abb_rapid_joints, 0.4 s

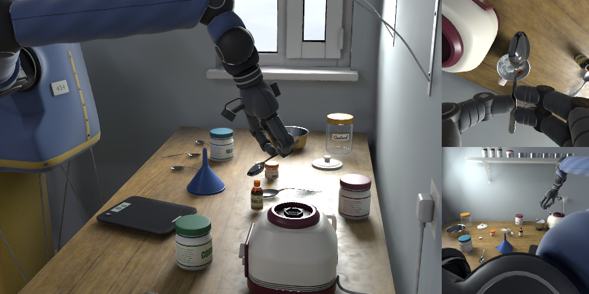R joints 119 49 -112 80 -68 21 -3, 948 -413 233, 31 26 -91, -62 79 1, 0, tips 0 -13 159, 15 8 160, -15 9 160. Torso joints 506. Base. Camera 1187 -1564 618, -30 91 -30, 95 31 -2
MoveAbsJ [118.6,49.2,-112.2,80.2,-68.3,21.2,-2.8], vmax, fine, tool0;
g_MoveTo 0.0;
Set_thumb [0.0,-13.3,159.2];
Set_index [15.2,7.8,160.0];
Set_middle [-15.2,8.6,160.1];
Set_torso [505.9];
Set_base [0.0,0.0,0.0];

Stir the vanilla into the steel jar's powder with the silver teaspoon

g_MoveTo 0.5;
Set_thumb [0.0,-7.4,155.2];
Set_index [15.2,5.2,158.6];
Set_middle [-15.2,5.4,158.6];
